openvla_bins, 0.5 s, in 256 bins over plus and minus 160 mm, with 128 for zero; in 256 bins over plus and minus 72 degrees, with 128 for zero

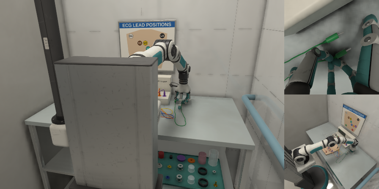R 290 62 1420, 3 94 35, 100 -1 -6, 0, tips 0 -7 134, 108 -35 133, 5 7 133, -6 5 134, -109 -36 133. Base. Camera 570, -3 -94 -35

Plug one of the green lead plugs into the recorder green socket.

145 140 93 128 128 128 0 128 125 131 121 130 133 130 131 131 126 131 131 134 130 132 128 128 128
